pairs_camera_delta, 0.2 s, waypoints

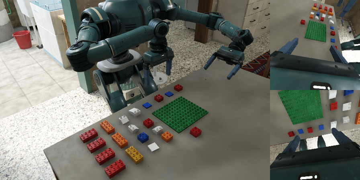R 98 -56 904, 6 83 55, -79 38 -49, 110. L 373 -84 964, -65 75 -12, -61 -42 67, 110. Base. Camera 626, -4 -83 -56

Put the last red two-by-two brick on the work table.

R: position x=-29 y=-1 z=-36 rotation rx=+0.2 ry=-0.3 rz=+0.6 | L: position x=+0 y=-1 z=-1
